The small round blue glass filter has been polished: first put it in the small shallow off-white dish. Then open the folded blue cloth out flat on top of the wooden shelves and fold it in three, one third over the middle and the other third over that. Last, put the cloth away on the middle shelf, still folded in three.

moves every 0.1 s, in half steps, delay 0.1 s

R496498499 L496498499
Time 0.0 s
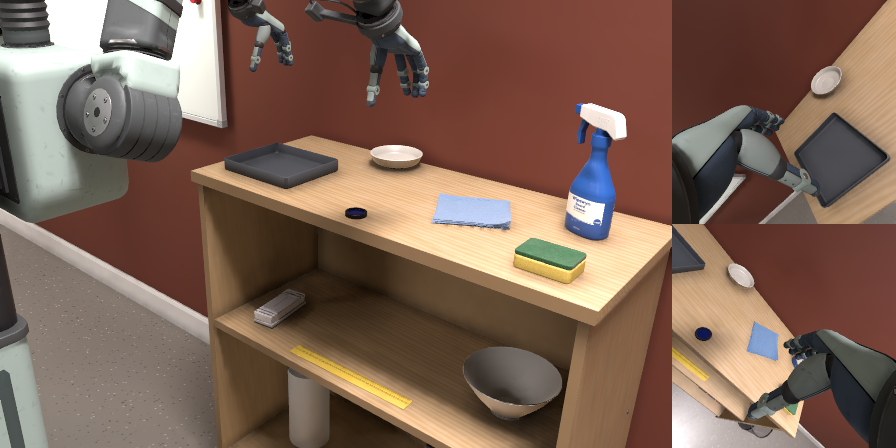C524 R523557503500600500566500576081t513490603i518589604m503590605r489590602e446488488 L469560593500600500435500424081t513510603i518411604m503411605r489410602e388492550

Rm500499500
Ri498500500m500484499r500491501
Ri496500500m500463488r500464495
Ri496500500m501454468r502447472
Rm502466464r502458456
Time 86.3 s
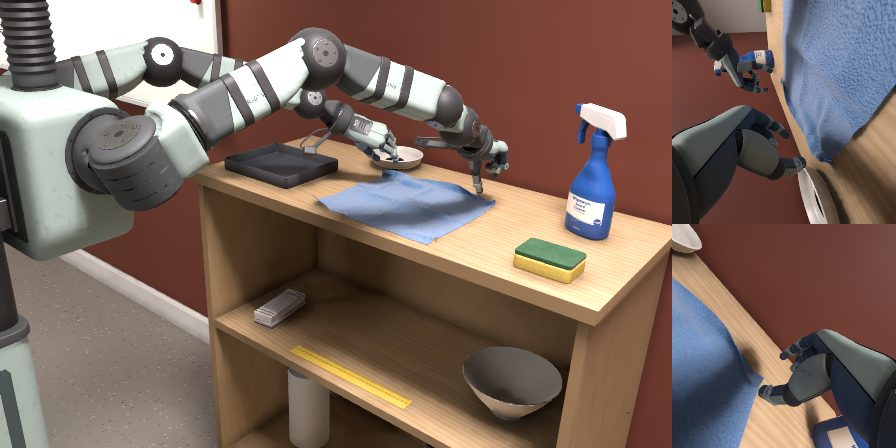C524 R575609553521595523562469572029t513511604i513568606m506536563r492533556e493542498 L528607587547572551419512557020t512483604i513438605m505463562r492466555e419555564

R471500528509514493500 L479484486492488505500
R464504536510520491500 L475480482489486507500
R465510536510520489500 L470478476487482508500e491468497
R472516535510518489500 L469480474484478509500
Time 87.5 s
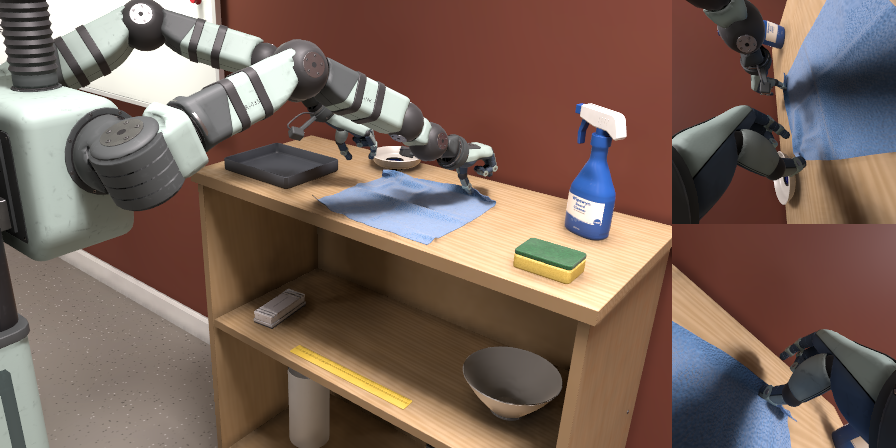C524 R576615567536589528571454553029t513511604i513568606m506536563r492533556e486548509 L514602574517590540402511517020t512483604i513438605m505463562r492466555e415538560

R529498491 L480498480486480503500
R530496488 L482498481486480503500
R530496488 L481498482486480503500
R531494490 L481498482486482503500
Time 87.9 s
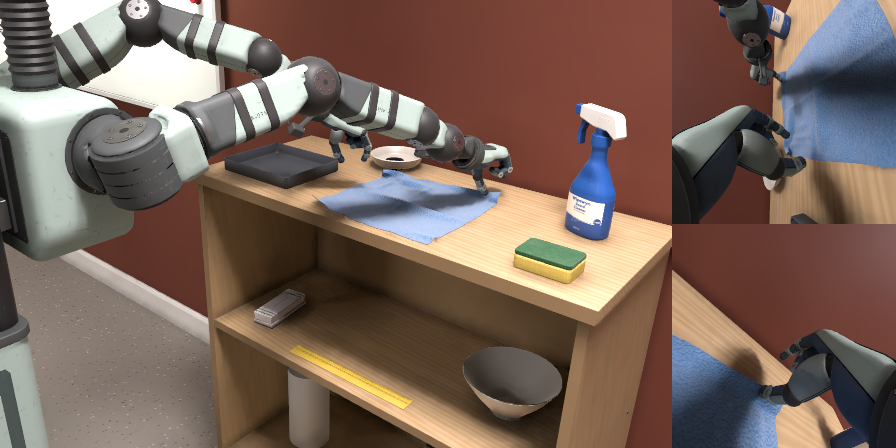C524 R583615566536589527572455553029t513511604i513568606m506536563r492533556e491554506 L510602570509594533400509502020t512483604i513438605m505463562r492466555e414536558

R526490492 L481498482486482503500
R518482492t500501500i500499500 L481498482486482503500i500501500
R503468486 L481502482487480502500
R486458480500498500500t500502500 L481504482487480502500t500499500
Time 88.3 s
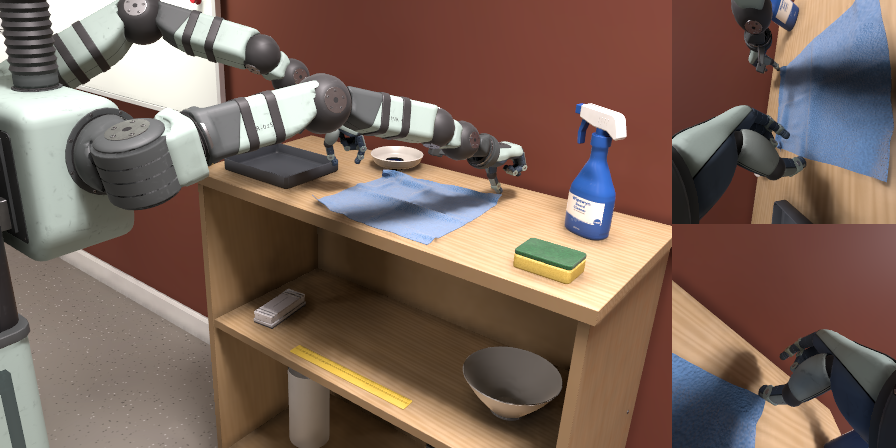C524 R589613564536589527572455553028t513511604i513568606m506536563r492533556e495560503 L507602566503597524401506488019t512483604i513438605m505463562r492466555e414535557

R467462467494496504500t500504500i500497500 L480506484485478499500t500496500i500503500
R451474452491494507500t500507499i500494499m500500498r500500498 L479508482484478496500t500499500i500501500
R437490439490492511500t500502500i500497500m500501500r500501500 L481510482482478496500t500497500i500503500
R428502429486492514500t500503500i500496500m500501500 L483508483482478496500t500501500i499500500
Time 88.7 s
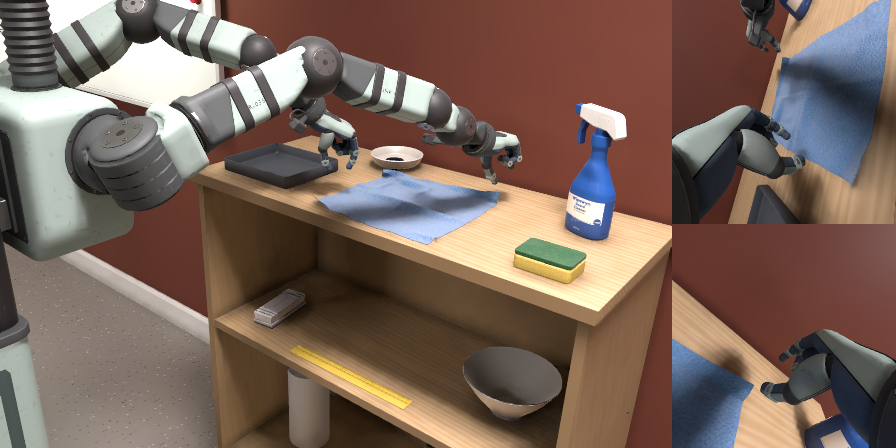C524 R582607556532591525571459557021t513516604i513563605m506536562r492534555e492546501 L504604562502599513404506472016t513481604i513440605m505463562r492466555e414535558

R424508423483490517500t500499500i500499500m500500501r500500501 L482508485483478494500
R424508423483490517500t500502500i500497500 L480508484483478494500t500501500
R424508423485490518500t500507499i500493499m500500498r500500498e474454484 L480510484483478494500t500499500i500501500
R424508423486490516500t500502500i500498500m499500500r500500499 L483508483483478494500
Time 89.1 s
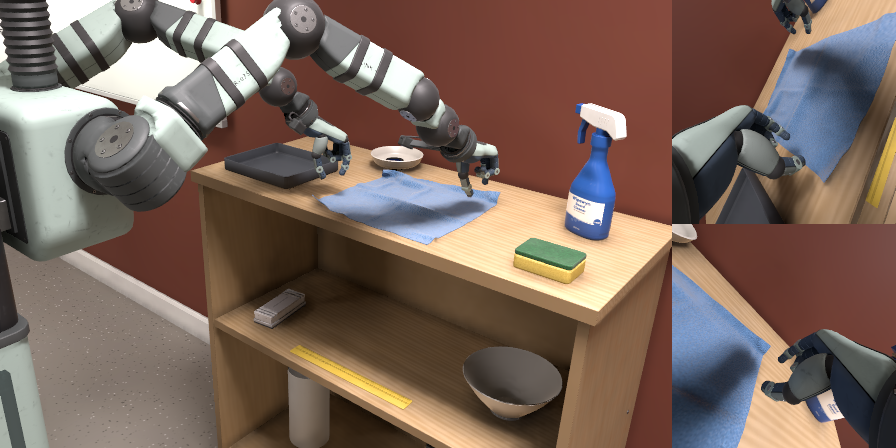C524 R566608540521596517571473565019t513517604i513560605m506537562r492534556e485531498 L500606558504600501410505456017t513481604i512440605m505463562r492466555e413535560

R424508423486490516500t500501500i500499500 L482510485483478494500t500497500i500503500e498514516
R424508423483490517500t500503500i500496499m500500499r500500499 L481510482482478496500t501493499i501508499m500500498r500500498e500514517
R427508427483490517500t500501500i499500500m500500501r500500501 L480510484484478496500t500499500i500501500m501500500r499500500
R433506433486490516500t500502500i500498500m501500500r500500501 L482508485485480495500t500502500i500498500m500500501r500500501
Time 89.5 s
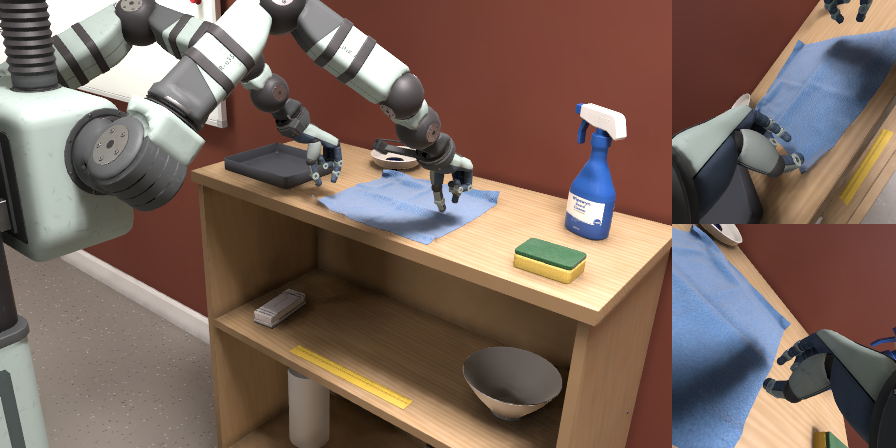C524 R551610524508599508569489572013t513521604i513556605m505537561r492534554e479522494 L497608554509599490418501442010t513477604i513445605m505463561r492466554e412537563

R449506447490492511500t500499501i500502501m500500501 L487506489489486496500m500500501r500500501
R464504464493494508500 L489502494492490497500
R481502482
L496500499
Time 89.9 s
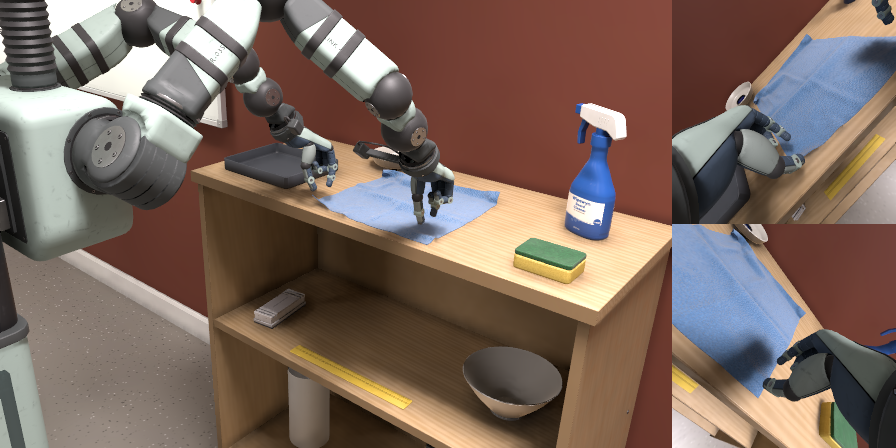C524 R541611514501600502566498575014t513520605i513558606m505536562r492534555e476517491 L495610552513598484424499434014t513480604i513442605m505463562r492466555e411537565

hold
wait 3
R498498499 L498498499
L500498500
hold
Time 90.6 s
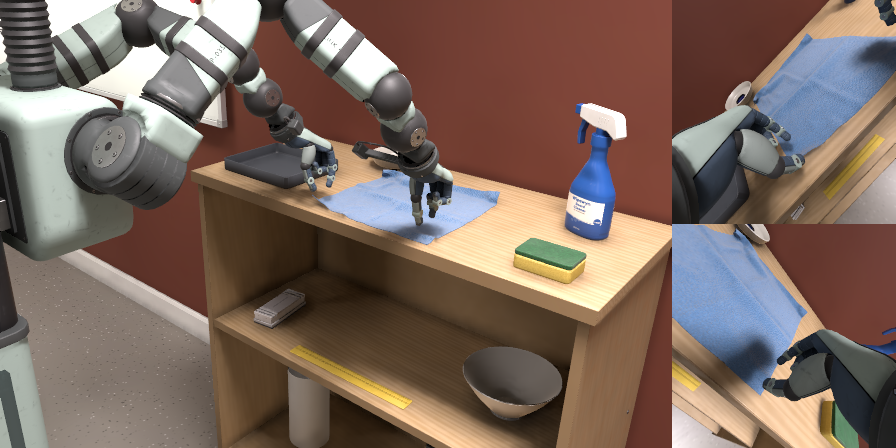C524 R541611514501600501566499575015t513520605i513558606m505536562r492534555e476517491 L495610552513598484424499434014t513480604i513442605m505463562r492466555e411537565

R498498499
hold
hold
R496506501t500502500i500498500 L497508503501496498500
R492516499 L495520507501492498500
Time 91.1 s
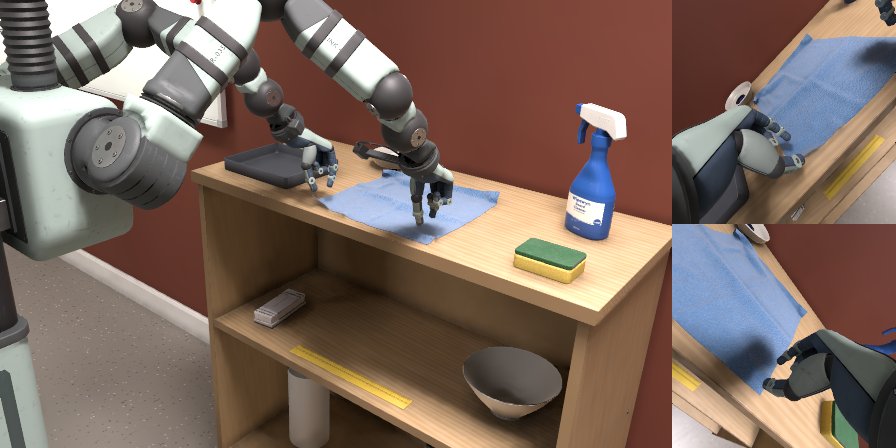C524 R541611514501600501566499575014t513520605i513558606m505536562r492534555e477517491 L496610552513598484425499434014t513480604i513442605m505463562r492466555e411537565

R489528500 L495534509501490498500
R491534501 L495540509503490499500
R494530500 L496532505
R496520499 L497520501501498498500
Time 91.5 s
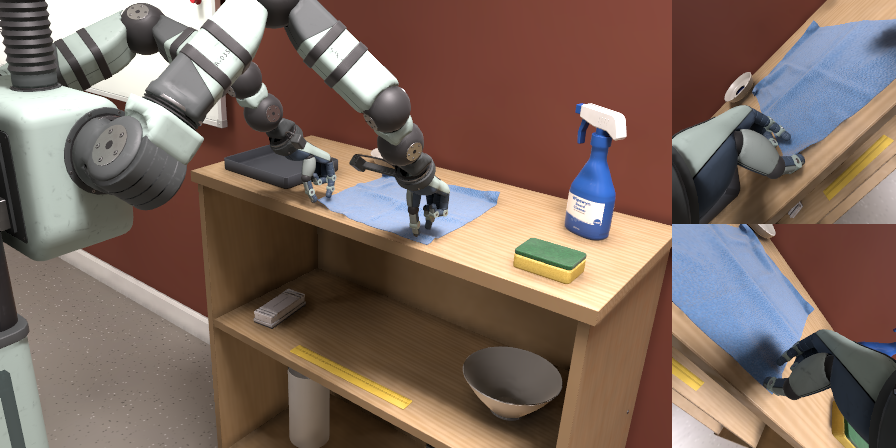C524 R540618514501600501566499575012t513522605i513556606m505536562r492534555e478519492 L495617554515598486429500429014t513480604i513442605m505463562r492466555e413541565

R496508499 L497508501
L496502501
hold
Lt499500501
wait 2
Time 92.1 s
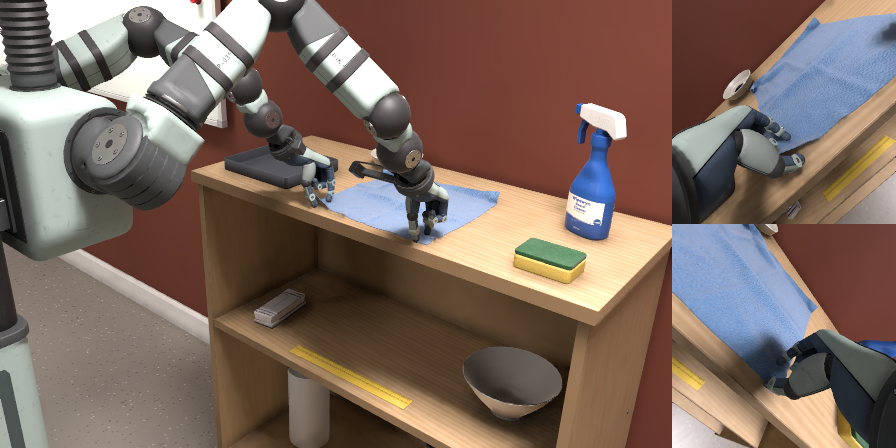C524 R540619514501600501566499575011t513523605i513556606m505536562r492534555e480521492 L495618554516598486429501429014t513479605i513442605m505463562r492466555e414542565

R498502499t500500499
Rt500502500i500498500 L496504499t499498500i499502500
R496504499t500501500 L494504498t500495499i500503500
R495504496t500505499i500494498m500500499 L493504495t500491498i501507499m500500497r500500498
R493504495t501510498i501489497m500500497r500500497 L495504496t500489498i501509498
R495502496t501510497i501490497 L495504496t500492498i501506498m500500497r500500497
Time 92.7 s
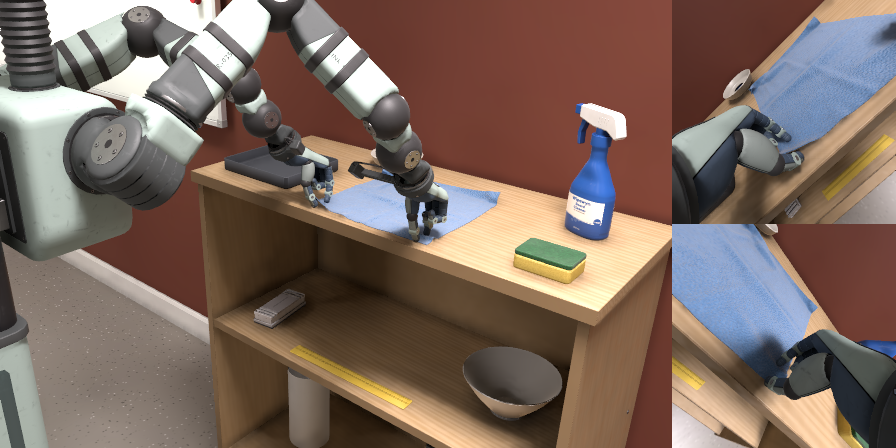C524 R539620513501600501566498575008t513524604i513554605m505536562r492534555e480521492 L495618554516598486429501429009t514476604i513445605m505464562r492466555e414542565

R495502496m500500497 L493502495t500494498i501505498m500500497
R495502496m500500497r500500498 L492502497t500496499i500504499r500500498
R493500495i500498500r500500498 L493502495m500500497r500500498
R493502495t500502500m500500497r500500498 L493502495i500501500r500500498
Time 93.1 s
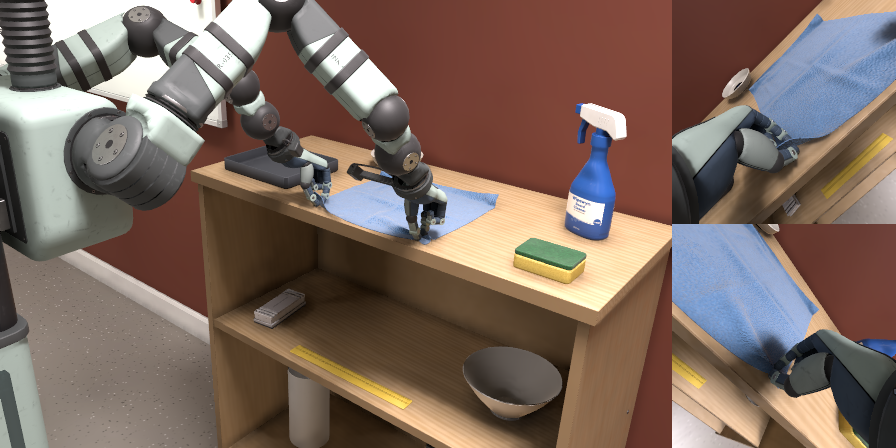C524 R539620513501600501566498575000t514533602i514546603m505537558r492534552e480521492 L494619553516598486429501429000t514467602i514453603m506463558r492466552e414542565

R493502495r500500498 L493502495t499498500i500502500m500500497r500500498
R493504495t500503500i501497499m500500498r500500498 L493502495r500500498
R494504494t500504499i501496499m500500498r500500498 L493504495t500498499i501503499r500499498
R494504494r500501498 L493504495t500497499i501504499m500499499r500499498
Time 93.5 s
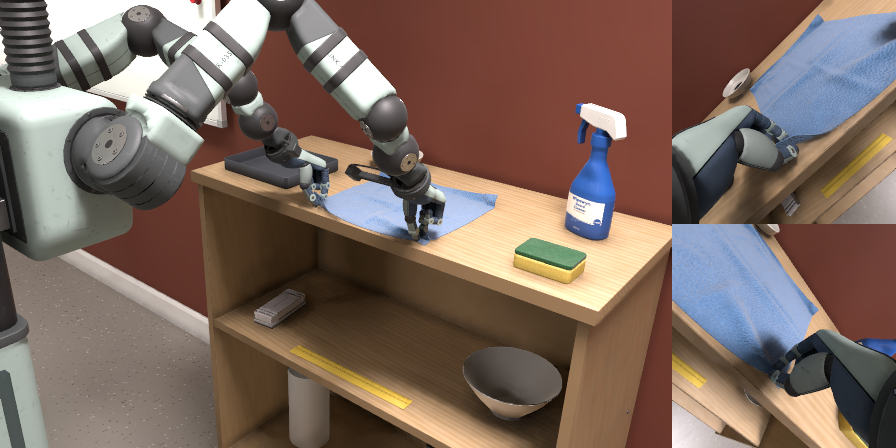C524 R538620512501600501566498575000t513533602i514546603m505537555r492534549e480520492 L494619552516598486429501429000t514466602i514453603m506463554r492466549e414542565

R495504496m500501498 L493504495m500499499
L495504496m500499499r500499499
Rr500501499
Ri500495498 Lr500499499
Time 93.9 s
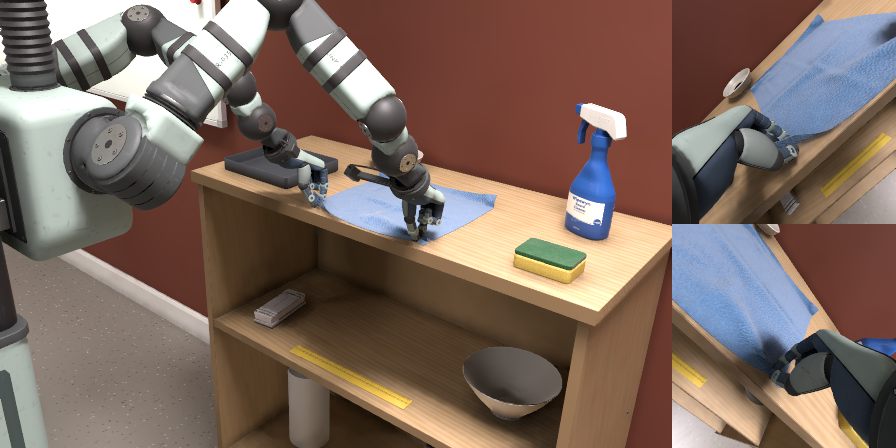C524 R538620512501600502566498575000t513534602i514545604m505538553r492536547e480520492 L493619552516598486430501429000t514466602i514453604m506462553r492464547e414541565

hold
hold
Ri501496499
hold
hold
hold
Rt500504499
hold
Ri500495498
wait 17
R497502497
L496502499
R496500499
R496496499 L496498499
R494492498 L494494498
R488482498 L491484497t500496499
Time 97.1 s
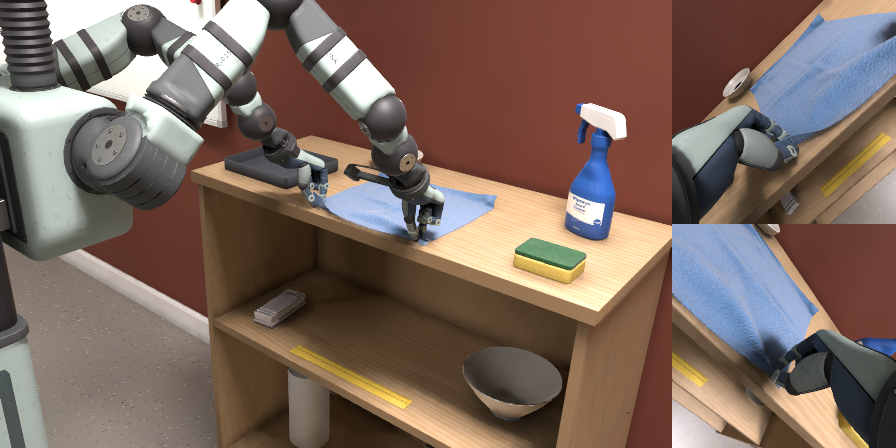C524 R538620511501600501566499575000t513534603i514545603m505538553r492536547e479520491 L493619552516598486429501429000t514466602i514453604m506462553r492464547e413541565

R482472498 L484474496t500499500i500501500
R482470498 L482472496t499502501i499499501m500500501r500500502
R484476498 L484478496t499501501m500501502r500501502
R492486499t500496502i499506502m500499510r500498509 L490488498m500501503r500501503
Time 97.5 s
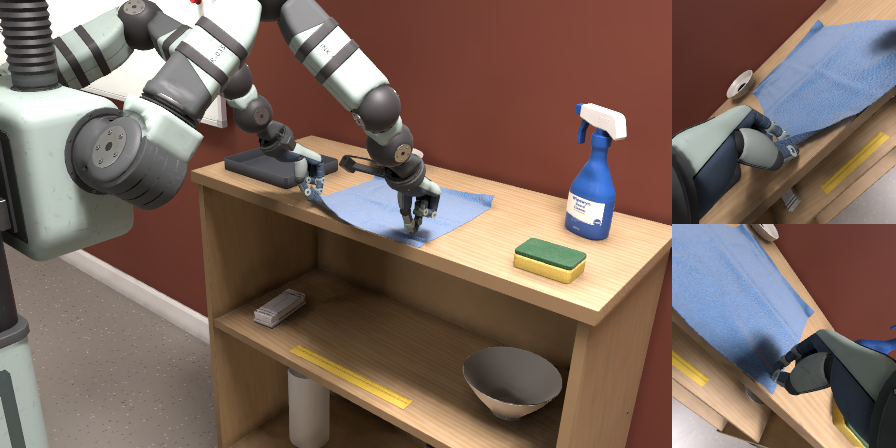C524 R535616511501600501566499575000t513534602i514543603m505538553r492536547e476517491 L491615551516598486429501429000t514466603i514452604m506462553r492464547e412538566

R496494501t500499502i499502502 Lt500499500i500501500
Li500502500m500500502
Rt500503501i500497501 Lt500498499i500502499
Rt500504500i500496500 Lt500497499i500503499
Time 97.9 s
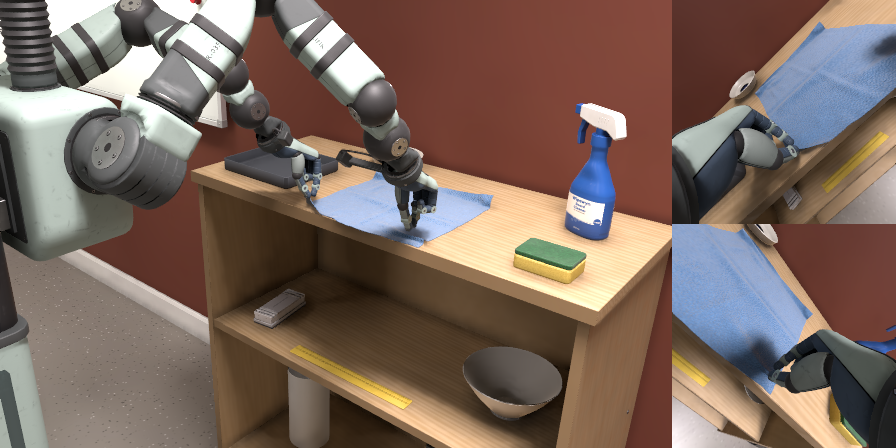C524 R534614511501600501566499575000t513533604i514546605m505536562r492534555e474516491 L490614551516598486429501429000t513466603i514453605m506463556r492465550e411537566

Rt500503499i500497499 Lt500502501i500500501m499500506r500501506
Rt501508497i502492497m500500499r500500499 Lt500500502i500501502
Rt501510497i502491497m500500497r500500497 Li500502501
Rt501505499i501495499 Lt500497500i501506499
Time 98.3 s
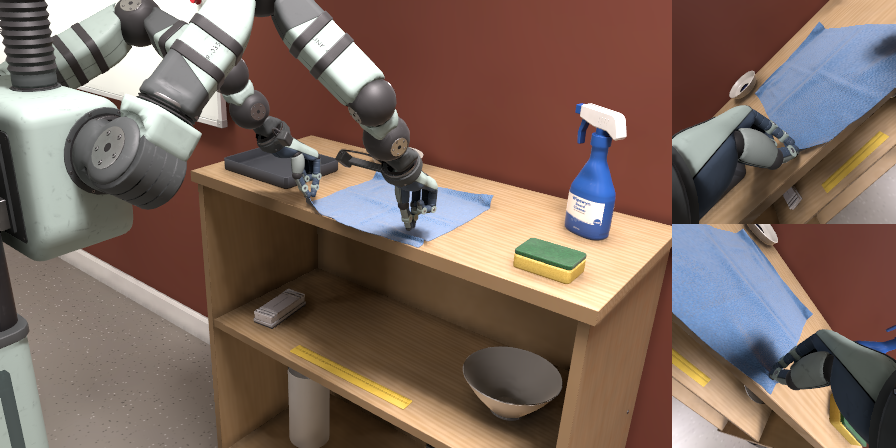C524 R534614511501600501566499575000t513535604i514544605m505537562r492534555e474515491 L490614551516598486429501429000t513467604i514453606m505463561r492466554e411537566

Rt500505499m500500497r500500498 Lt500495500i501507498
Rt500504499r500500498 Lt500494500
R498498499t500501499i500498499m500499500r499500500 Lt500493499i501505498
R500500500t500500499i499500499m500500503r500500502 Lt500493497i501506498r500500499
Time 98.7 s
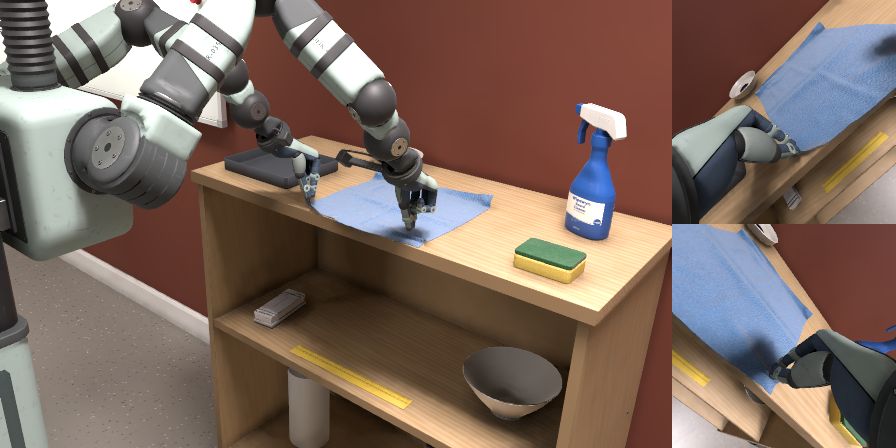C524 R534614511501600501566499575000t512535605i514544606m505537559r492534552e474515491 L490614551516598486429501429000t513466606i514456606m505463562r492466556e411537566

R502500501t500495499i499505500m500500504r500500504 Lt501488496i502512496m501500497r500500497
R501500503t501499499i500503500 Lt501487495i502514494
R501500503t500497500i499506500 Lr500500498
R501500503t500500501i499504500 Lm500500497r500500498
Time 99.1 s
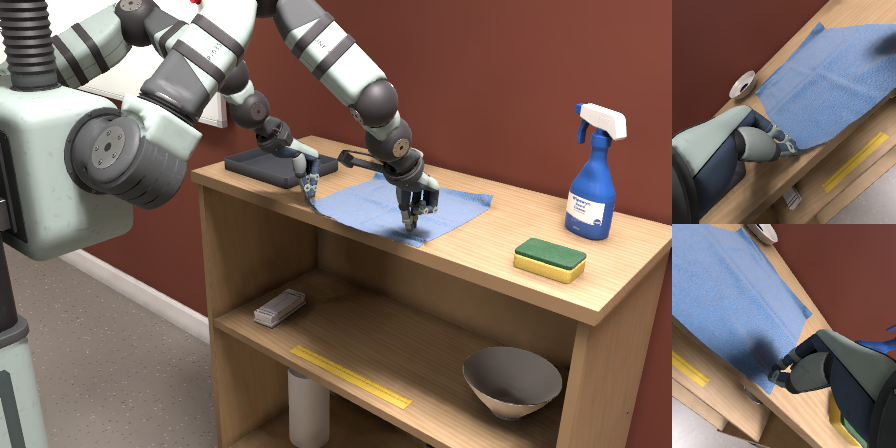C524 R535614511501600501566499575000t512531604i514543605m505536562r492534555e475516491 L490614551516598486429501429000t512464605i514457606m505463560r492466553e411537566

R504500501t500497500i499508500 Li502513495r500500498
R504502501t500501500i499504500 Lm500500497r500500498
R501502503t500497500i499505499 Lt502487496m500500497r500500498
R501504503t500494500i499507500 Lr500500498
